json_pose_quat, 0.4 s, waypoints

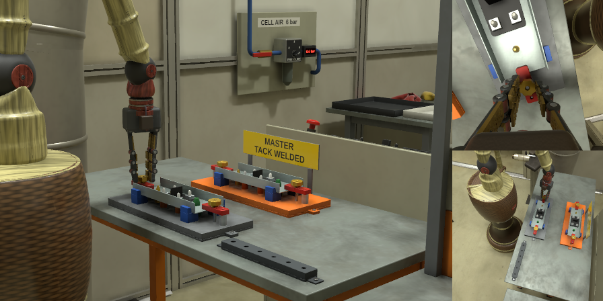R 404 167 77, 0 0 -100, -100 4 0, 28. Base. Camera -264 -1592 530, 45 87 -20, 89 -46 0
{"arm": {"position": [0.404, 0.167, 0.077], "rotation": [0.000, 0.694, -0.720, -0.002], "gripper": 0.028}, "base": [0.000, 0.000, 0.000]}

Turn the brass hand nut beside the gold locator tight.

{"arm": {"position": [0.404, 0.168, 0.077], "rotation": [0.000, 0.393, -0.920, -0.002], "gripper": 0.020}}
